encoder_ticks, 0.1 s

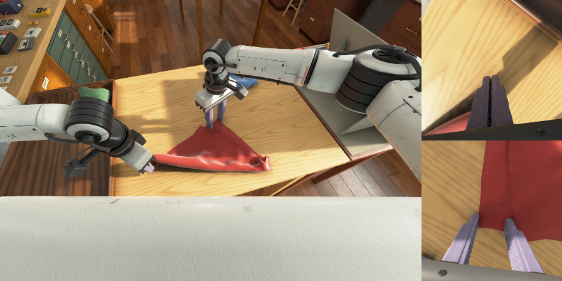R joints 80 9 -95 71 -97 80 -159, 505 -16 13, 0 0 -100, -67 75 0, 43. L joints 78 57 -98 135 -110 80 -132, 313 195 30, 4 -2 -100, 54 84 0, 2. Torso joints 353. Base. Head 0 60. Camera 136 0 506, 50 0 -87, 0 -100 0
2961,2152,963,2860,943,2963,244,43,2938,2693,928,3583,799,2958,543,2,353,0,0,2048,2049,2730

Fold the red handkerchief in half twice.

2957,2150,961,2863,940,2959,250,33,2938,2694,929,3583,800,2958,542,0,353,0,0,2048,2049,2730
